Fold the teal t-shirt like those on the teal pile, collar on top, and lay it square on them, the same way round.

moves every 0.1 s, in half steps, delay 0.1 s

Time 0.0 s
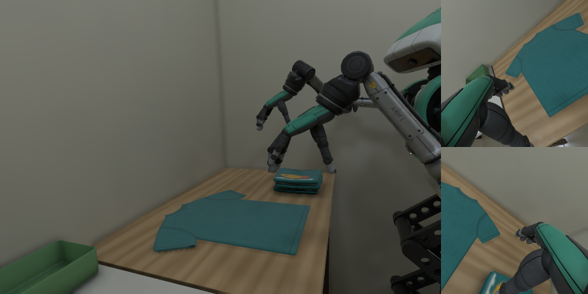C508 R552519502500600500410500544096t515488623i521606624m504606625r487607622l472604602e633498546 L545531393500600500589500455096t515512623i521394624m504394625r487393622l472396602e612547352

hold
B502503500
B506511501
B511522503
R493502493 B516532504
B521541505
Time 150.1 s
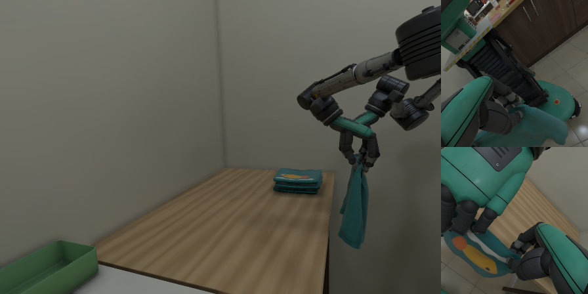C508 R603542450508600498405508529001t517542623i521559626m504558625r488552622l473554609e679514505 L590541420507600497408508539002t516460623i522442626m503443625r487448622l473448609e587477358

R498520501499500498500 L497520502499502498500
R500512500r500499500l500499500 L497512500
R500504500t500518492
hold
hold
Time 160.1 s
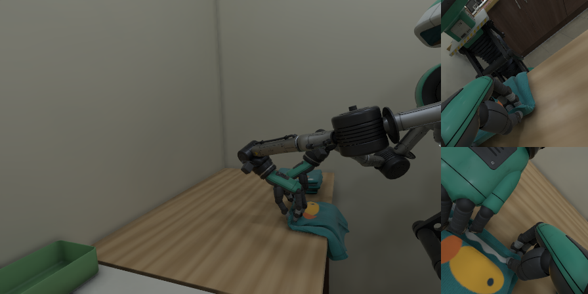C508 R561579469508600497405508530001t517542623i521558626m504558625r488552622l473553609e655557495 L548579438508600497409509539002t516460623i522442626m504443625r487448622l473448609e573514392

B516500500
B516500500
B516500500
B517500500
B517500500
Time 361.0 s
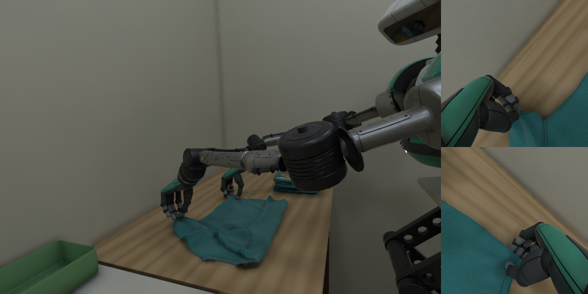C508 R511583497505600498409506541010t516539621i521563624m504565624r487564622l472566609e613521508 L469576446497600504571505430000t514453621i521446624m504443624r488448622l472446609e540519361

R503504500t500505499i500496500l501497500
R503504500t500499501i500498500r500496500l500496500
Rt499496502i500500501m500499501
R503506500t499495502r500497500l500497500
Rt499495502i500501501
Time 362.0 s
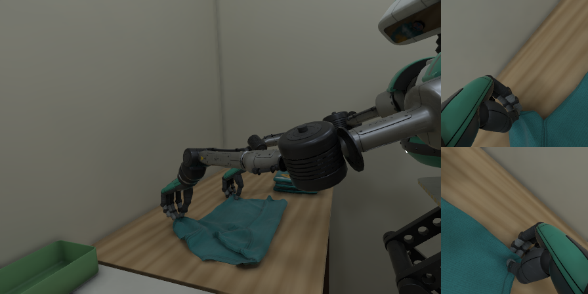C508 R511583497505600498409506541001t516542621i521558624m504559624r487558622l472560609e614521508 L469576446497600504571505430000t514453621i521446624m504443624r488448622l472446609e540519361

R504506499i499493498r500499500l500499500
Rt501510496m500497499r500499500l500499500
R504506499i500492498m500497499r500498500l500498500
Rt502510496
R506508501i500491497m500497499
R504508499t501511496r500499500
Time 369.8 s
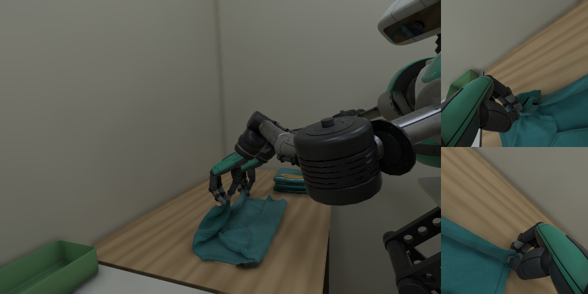C508 R522576493498600502408497539000t516544622i521558625m504554625r487551622l472553609e625521515 L505559427500600500597500475000t514453621i521446624m504443624r488448622l472446609e540516336

R504502499 L514508495500486500500
R504502499 L515510494500482500500
R503504500500498503500 L517512493500480500500e499502508
R503504500 L519514491500480500500
R504504499 L518514494500480500500
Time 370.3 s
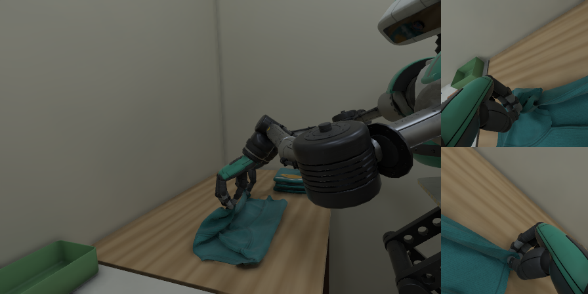C508 R523578493497600501408496538000t516544622i521558625m504554625r487551622l472553609e626521515 L509562425500600500600500491000t513452621i521446624m504443624r488448622l472446609e540517337

R503502498 L518516494499480498500
R503504498 L517518493499480498500
L515520494500482500500
R503504500 L515520497500484500500
R503504500 L514522495498484501500
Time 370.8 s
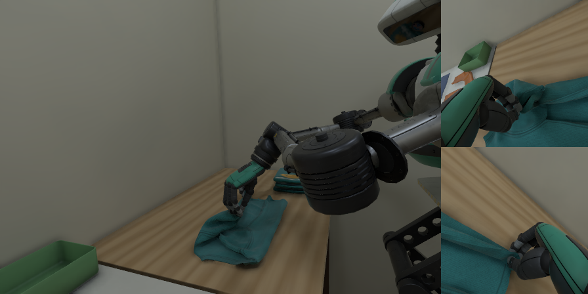C508 R523578492496600501408496538000t516544622i521558625m504554625r487551622l472553609e627521515 L513567424500600500600500509000t513452621i521447624m504443624r488448622l472446609e541521340

R503504500 L511522495498484501500
R502504499 L510522497500486500500
R502506499 L509520499500488500500i499509497
R502504499 L506518498500488500500
R502504499 L506518498500490500500
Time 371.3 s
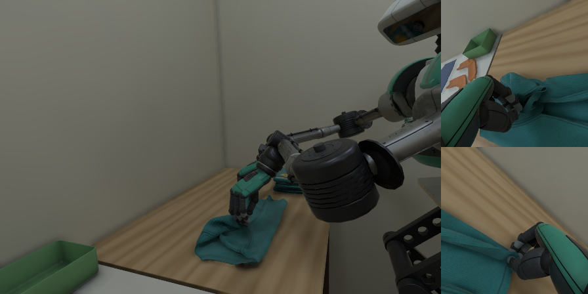C508 R524580492496600501408496538000t516544622i521558625m504554625r487551622l472553609e627522515 L516573423500600500598500522000t514451620i521448624m504443624r488448622l472446609e542525343

L506516498500492500500l500501500
R503502500 L504512499500492500500m500503499
R500500500 L500498500500500500500t501510504i500498501m500500501r500503500l500502500
Lt501507504i500501501m500503501l500504500
Lr500501500l501500500
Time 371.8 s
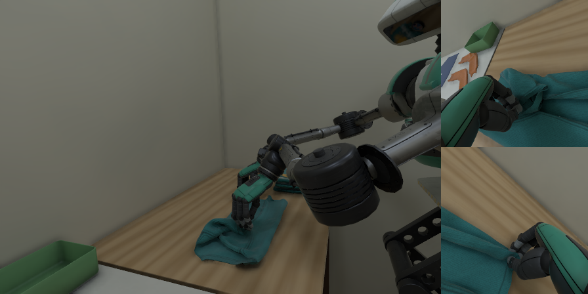C508 R524580492496600501408496538000t516544622i521558625m504554625r487551622l472553609e627522515 L516575423500600500597500525000t513455622i521448625m504445625r488450622l472448609e542526344

Lt502502502m500504500l500499500
Lt502497499i500503499m500501499
Lt503489496i499507497m500503498r500499500
Rt501512495i499489496r500501500l500501500 L500496500500502500500t503485494i499510496m500504498
R503500500t500503499i499494498m500499499r500504500l500504500 L500492500500504500500t503483493i499511496m501505498
R504500499t499495501i500498499m500502500r500506500l500506500 L500488500500506500500t503487495i499509497m501504499r500499500l500499500
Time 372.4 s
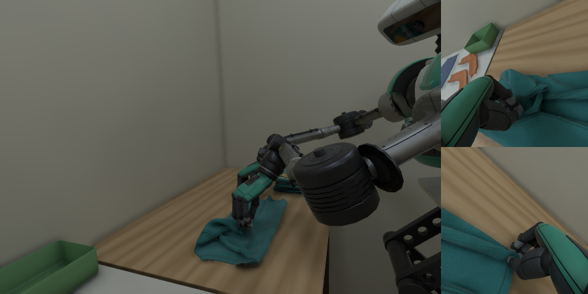C508 R524580492496600501408496538000t516544622i521558625m504554625r487551622l472553609e627522515 L516574423500600500597500524000t513454623i521449625m504448625r488449622l472447609e542526343

Rt499493502i500499500m500503500r500506500l500506500 L500486500500508500500t503496498i500504498m500502499r500498500l500498500
Rt499491502i500501500m500505500r500505500l500505500 L500486500500510500500t502508501i500492501m500496500r500494500l500494500
Rt500493501m500503500 L500486500500510500500t502506502i500496500m500499500r500498500l500497500
R502500499i500503500m500503500r500503500l500503500 L498484501500510500500t501510501i500493500m500494500r500494500l500494500
Rt500499500i500501500m500501500l500501500 L497484502502512499500t500504501i500499499m500499500r500498500l500499500
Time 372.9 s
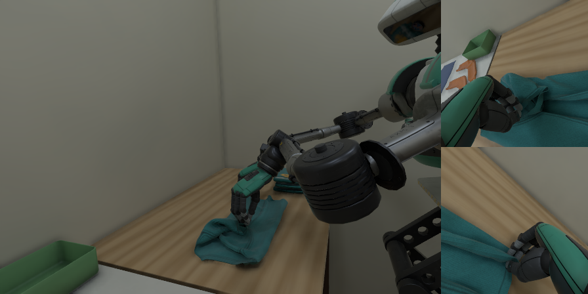C508 R524580492497600501408496538009t515534625i521558625m504559625r487558621l472561609e627522515 L516571423500600500599500516000t515459624i521445626m504445625r488445622l472443609e541524341

Rt500498500i500503500m500502500r500503500l500503500 L495484504500518497500t500506500i500495500m500495500r500494500l500495500
R502498499t500499500i500501500l500502500 L494486505499524496500t500502500i500499500m500499500r500498500l500498500
Rt500497500i500503500m500503500r500503500l500504500 L490486507499528496500t500505500i500495500m500495500r500495500l501495500
R502500499t500499500i500501500m500501500r500501500l500501500 L487488509499530496500t500502500i500499500m500499500r500499500l501499500
R502500499t500497500i500503500m500503500r500503500l500503500 L484490509499530496500t500505500i500495500m500495500r500495500l500495500
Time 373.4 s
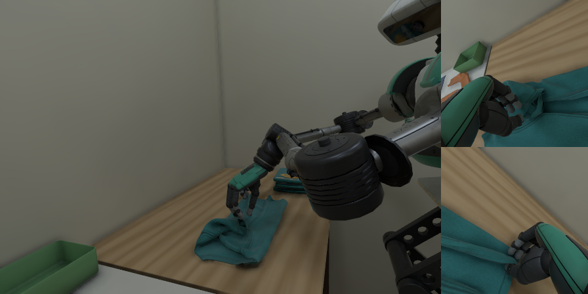C508 R525580492496600501408496538015t515532624i521561625m504562625r487562621l472565609e628522515 L514567425503600499600497495011t515466624i521440625m504440625r488439622l472437609e541521338

Rt500499500i500501500m500501500r500501500l500501500 L484492512501532494500t500502500i500499500m500498500r500499500l500499500e497482485
R502498499t500497500i500504500m500504500r500503500l500503500 L482492513501532494500t500505500i500495500m500495500r500495500l500495500
L479494512499532496500t500501500i500499500m500499500r500499500l500499500
R502500499r500502500 L481498514499532496500t500504500i500496500m500496500r500496500l500496500
L481500514499532496500t500501500i500499500m500499500r500499500l500499500
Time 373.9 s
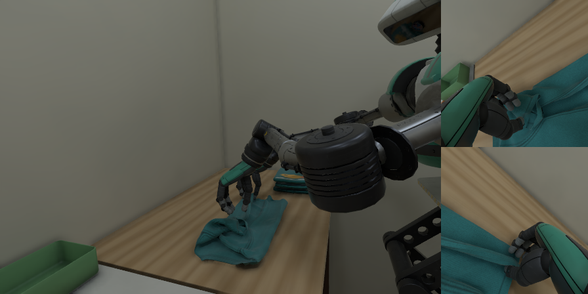C508 R525580492496600501408496538022t515529624i521565625m504566625r487565622l472568609e628522515 L510565428507600496594492466020t515471624i521436625m504436625r488435622l472433609e540517336

L481502514499530496500t500503500i500497500m500497500r500497500l500497500
L481504511499530496500i500499500r500499500l500499500
L483508510499528496500t500503500i500498500m500498500r500498500l500498500
L483510510496528495500
L487512509496528495500i500498500m500499500l500498500
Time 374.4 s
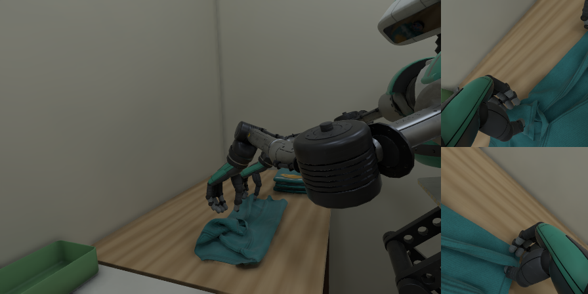C508 R525580492497600501408496538022t515528624i521566625m504566625r487566622l472568609e628522515 L505567431510599492580487441026t514474624i521433625m504432625r488432622l472430609e540517338

L489512508498526497500m500499500r500499500
L491514504498522497500
L492514503498520497500
L497516502499514498500
L500516503500506500500
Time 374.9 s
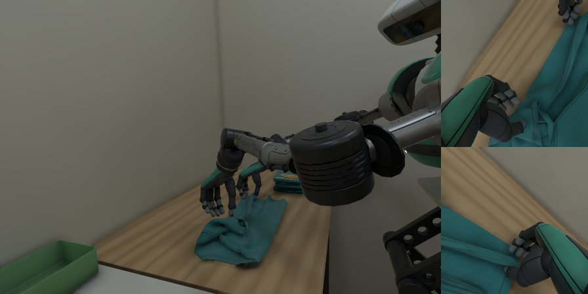C508 R525580492497600501408496538022t515528624i521566625m504566625r487566622l472568609e628522515 L502571433511598487564482425028t514475624i521431625m504431625r488431622l472429609e539518340

L502516499500502500500
L503518498500502500500
L502518496500502500500e499500496
L502514499500502500500
L502512499501502502500
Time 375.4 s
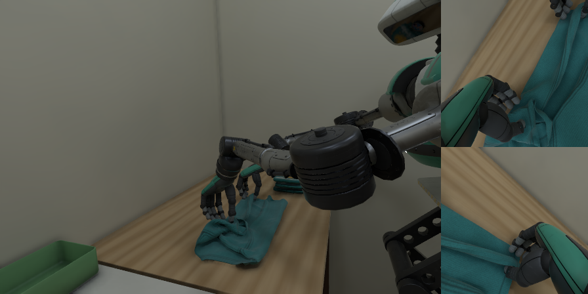C508 R525581492497600501408496538022t515528624i521566625m504566625r487566622l472568609e628523515 L502575432511598486562482424029t514475624i521431625m504431625r488431622l472429609e539518340

L504512499
L502508499500502500500
hold
L500500500
hold
